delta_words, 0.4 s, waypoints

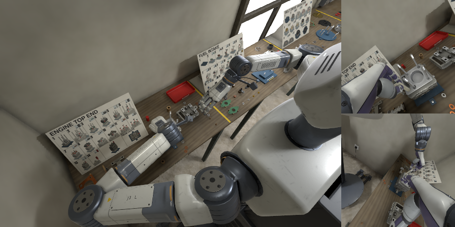R 221 690 486, 0 100 0, -81 0 -59, 96, tips 14 -28 114, 21 121 115, 4 122 115, -13 123 112, -28 118 91. L -40 743 378, 4 100 8, 55 4 -84, 0, tips 15 -40 124, 16 -56 125, 6 -45 63, -10 -43 56, -22 -42 51. Base. Camera 950, 0 84 54, 100 0 0

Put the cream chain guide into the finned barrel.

Rt500500500i500500499m500500500r500500500l499500500 L right 1 down 4 open 1t501489496i502511496m500500500r500500500l500500500 B500500500
